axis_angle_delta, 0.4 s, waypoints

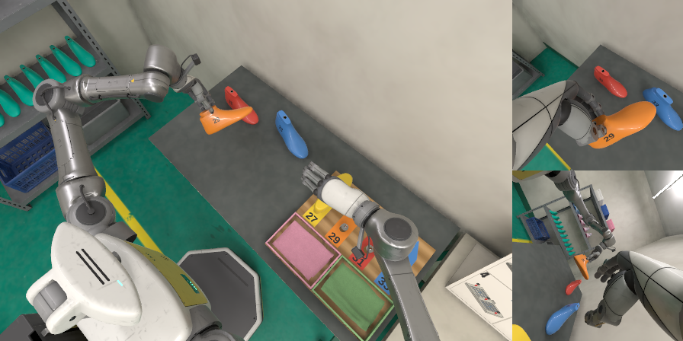R 558 -156 280, 44 53 -72, -25 85 47, 68, tips 12 9 134, 25 93 135, 7 94 135, -11 94 131. L 572 291 226, -3 -62 -78, -50 -67 55, 17, tips 16 -35 134, 25 -67 135, 6 -69 134, -12 -66 131. Base. Camera 274 -237 978, 26 31 -91, 65 -76 -7

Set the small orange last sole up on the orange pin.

right position: -0.4 1.9 1.6; rotation: 0.71 -0.64 0.29 14.6; gripper: 6.9; thumb: 0.0 0.0 0.0; index: 0.0 0.0 0.0; ring: 0.0 0.0 0.0
left position: 2.2 -8.5 2.9; rotation: -0.89 -0.14 -0.43 25.2; gripper: 0.2; thumb: 0.1 -3.4 -1.5; index: -0.3 2.0 -0.9; middle: 0.0 0.9 -0.3; ring: 0.0 0.5 -0.1
base: 0.0 0.0 0.0
